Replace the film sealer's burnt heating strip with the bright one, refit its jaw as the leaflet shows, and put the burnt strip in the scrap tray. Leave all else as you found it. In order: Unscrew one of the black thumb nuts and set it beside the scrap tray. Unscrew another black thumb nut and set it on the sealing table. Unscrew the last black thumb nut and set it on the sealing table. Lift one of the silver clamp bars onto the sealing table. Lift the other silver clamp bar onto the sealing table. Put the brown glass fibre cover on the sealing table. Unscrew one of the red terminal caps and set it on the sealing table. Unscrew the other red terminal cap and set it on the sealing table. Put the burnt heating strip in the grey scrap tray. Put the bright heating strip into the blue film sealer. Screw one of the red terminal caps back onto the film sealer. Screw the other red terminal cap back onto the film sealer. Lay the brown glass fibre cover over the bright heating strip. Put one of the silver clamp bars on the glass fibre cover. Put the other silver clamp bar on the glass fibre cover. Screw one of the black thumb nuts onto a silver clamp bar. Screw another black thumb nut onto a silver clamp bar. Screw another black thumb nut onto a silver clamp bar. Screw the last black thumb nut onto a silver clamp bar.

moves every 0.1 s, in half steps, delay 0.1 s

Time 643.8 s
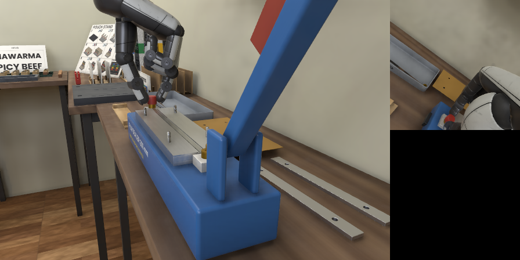C517 R479518388505600494592497539002t522550676i522583677m509564589r485560580l469560572e358459326

hold
R500514500
R500516500
R500500500500500500500
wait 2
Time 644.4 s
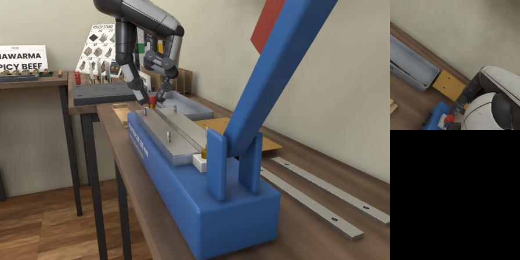C517 R479517388505600494592497539003t522550676i522583677m509564589r485560580l469560572e358459326

hold
hold
hold
R500500500
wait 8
Rt502512497i502490497
Rt500502500i500498500
Rt500499500i500501500
R500500500t500499500i500501500
Rt500498499i500502499
Rt500498500i499502500
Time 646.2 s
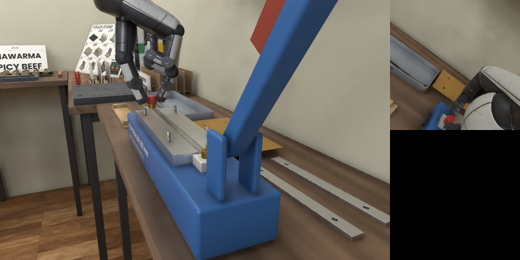C517 R479517388505600494592497539006t521547677i523584678m509564589r485560580l469560572e358459326

Rt500494500i499506500m500498504r500499502l501498503
Rm500499505r500499505l500498505
Rt500497500m500498511r501496507l501497508
Rm500500507r500498508
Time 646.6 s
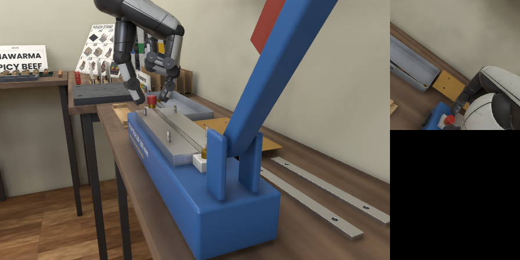C517 R479517388505600494592497539014t521541677i522590678m509563593r486559584l469558576e358459326

Rm500500503r500499506l500500504
Rm500500503r500501505l500500502
R498498498r500500503l500500502
R496496497r500500503l501499503
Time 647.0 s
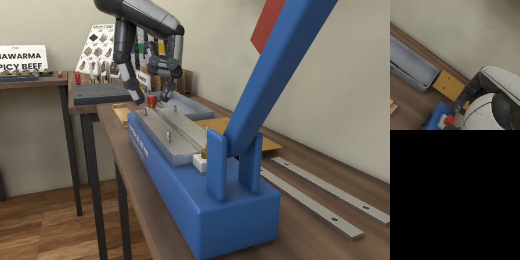C517 R479517388505600494592497539014t521541677i522591678m509562600r486557592l469557582e358459326

R496496499500500502500m499500503
Rm499500503
Rm500500503
hold
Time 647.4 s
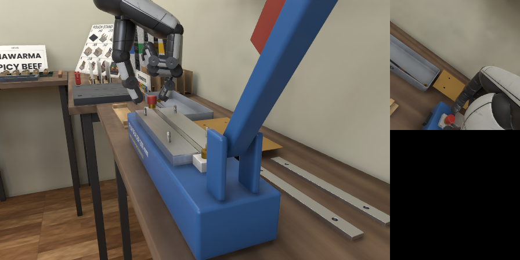C517 R478517388505600494592498539014t521541677i522591678m509561603r486557594l470556584e358459326

Ri499500500
R500496498
R501486496
R507478497
R527476499
